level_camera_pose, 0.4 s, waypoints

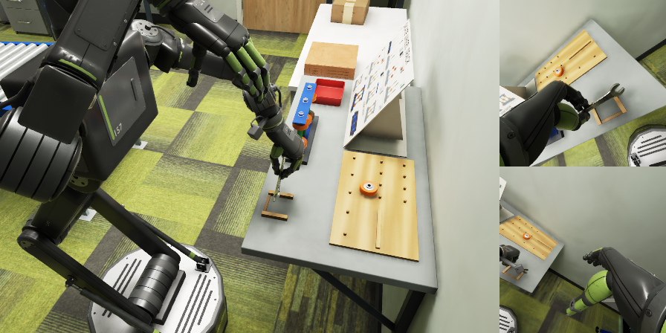R -47 316 551, 0 100 0, 96 0 -27, 96, tips 15 -12 123, 21 106 124, 4 106 125, -13 107 122, -28 104 102. L 59 696 756, -22 97 5, -95 -23 23, 0, tips 15 -40 124, 24 -53 125, 6 -52 125, -10 -41 58, -22 -41 52. Base. Camera 1599, -2 67 75, 100 3 0
R488579388500600500596500473096t500500500i500500500m500500500r500500500l500500500 L515674439478597505405477523000t500500500i500500500m500500500r500500500l500500500 B500500500

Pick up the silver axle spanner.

L514656454459591501409459508000t503477489i497512495m499511494r500499498l500499499
